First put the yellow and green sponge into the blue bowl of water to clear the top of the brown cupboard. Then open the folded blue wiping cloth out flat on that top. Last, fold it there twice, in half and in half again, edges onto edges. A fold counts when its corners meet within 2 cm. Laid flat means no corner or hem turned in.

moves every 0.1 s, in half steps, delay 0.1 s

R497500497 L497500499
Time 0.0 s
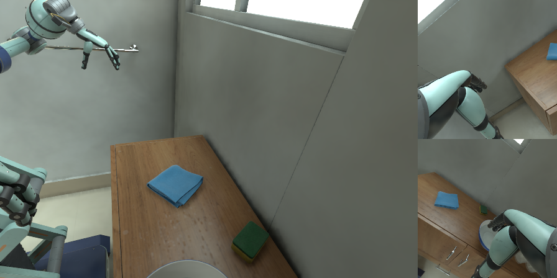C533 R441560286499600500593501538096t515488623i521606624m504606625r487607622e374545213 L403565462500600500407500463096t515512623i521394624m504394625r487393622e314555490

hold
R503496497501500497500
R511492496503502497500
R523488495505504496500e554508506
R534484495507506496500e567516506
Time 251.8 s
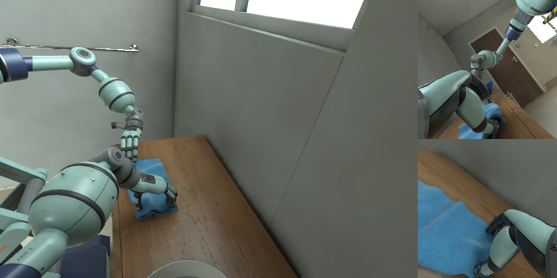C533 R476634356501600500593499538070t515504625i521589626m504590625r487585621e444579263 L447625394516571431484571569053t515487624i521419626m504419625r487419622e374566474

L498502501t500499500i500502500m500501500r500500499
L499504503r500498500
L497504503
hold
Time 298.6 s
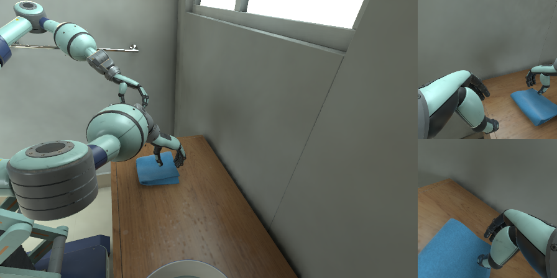C533 R481625394500600500593500537038t515520624i521573625m504573626r487574621e453558302 L439594444524585452406507466052t515487625i521420626m504420625r488419622e328531484

R498532494 L486494523478494503500e496542514
R497524497 L488496514486496502500e505530509
R497510499 L491496505492498501500
hold
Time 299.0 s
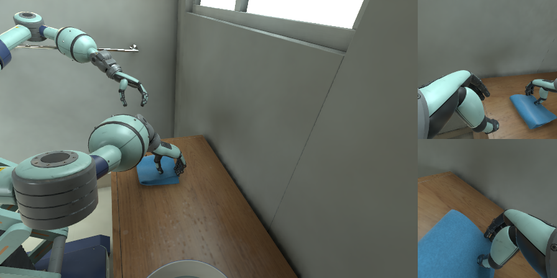C533 R481631392500600500593500538038t515520624i521573625m504573626r487574621e453562301 L438593449524577441407501463052t515487625i521420626m504420625r488419622e321541487

hold
hold
hold
hold
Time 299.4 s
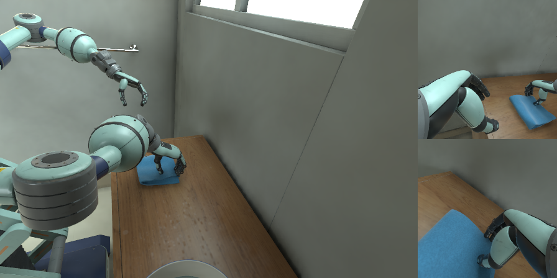C533 R481631393500600500593500538038t515520624i521573625m504573626r487574621e453562301 L438593449525576440407500463052t515487625i521420626m504420625r488419622e321542488

L496500495501500502500
hold
hold
hold
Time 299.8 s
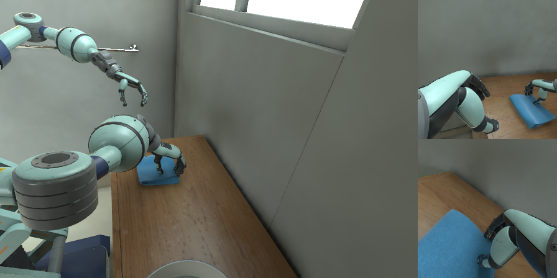C533 R481631393500600500593500538038t515520624i521573625m504573626r487574621e453562301 L438593449524577440407500463052t515487625i521420626m504420625r488419622e321541488

hold
hold
Rt500504500i500497500m500496500r500497500
Rt500506500i500496500m500494500r500495500
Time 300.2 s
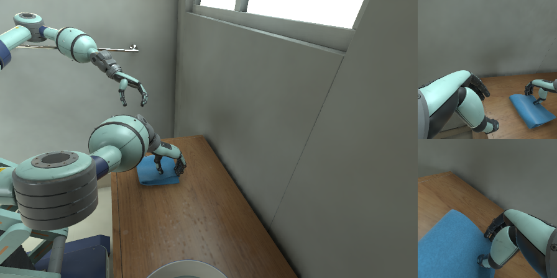C533 R481631393500600500593500538038t515521624i521573625m504573626r487574621e453562301 L438593449524577440407500463052t515487625i521420626m504420625r488419622e321541488

Ri500496500
Rt500505500i500496500m500494500r500495500
Rt500505500i500496500m500494500r500495500
Rt500505500i500496500m500494500r500495500
